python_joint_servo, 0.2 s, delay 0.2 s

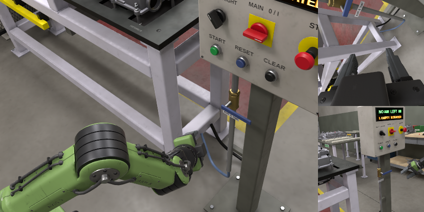R joints 40 50 9 106 -35 -3 10, 532 -112 793, 69 33 -64, -33 -64 -69, 59. Torso joints 81. Camera 103 -511 1605, 42 54 -73, 70 -71 -11
arm.servo_j([0.695, 0.868, 0.159, 1.849, -0.619, -0.054, 0.179])
arm.gripper.move(0.059)
torso.move(0.081)

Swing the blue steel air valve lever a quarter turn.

arm.servo_j([0.785, 1.172, 0.260, 1.702, -0.783, -0.370, 0.194])
arm.gripper.move(0.053)
